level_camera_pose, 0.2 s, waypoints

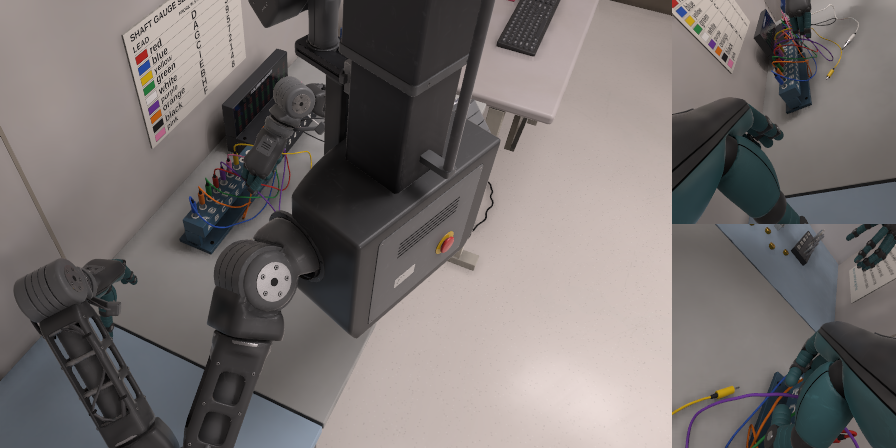R -139 1004 978, -20 97 13, -47 2 -88, 12, tips 17 28 106, 18 66 108, 6 44 74, -10 40 66. L -352 920 591, 0 100 0, -10 0 -99, 96, tips 15 12 123, 21 -106 124, 4 -106 125, -13 -107 122. Base. Camera 1148, 3 76 65, 100 -3 0
R465751495480597513453502412012t500500500i500500500m500500500r500500500 L412730398500600500490500401096t500500500i500500500m500500500r500500500 B500500500

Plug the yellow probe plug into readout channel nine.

R466753491470595512465501406012t500499501
